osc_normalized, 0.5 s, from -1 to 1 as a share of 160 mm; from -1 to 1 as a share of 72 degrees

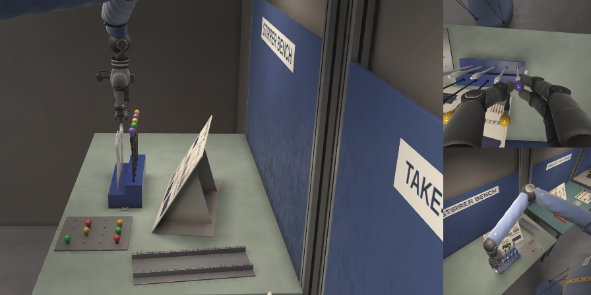R 689 164 251, 0 1 -100, 29 96 0, 8, tips 0 -16 176, 15 15 178, -15 14 178. Base. Camera 268 -1819 866, 36 87 -34, 93 -37 3

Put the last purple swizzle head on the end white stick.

[0.008, 0.004, 0.010, 0.000, 0.000, 0.000, 1.00, 0.000, 0.000, 0.000, 0.000, -0.007, -0.009, 0.000, 0.000, 0.000, 0.000, 0.000, 0.000]
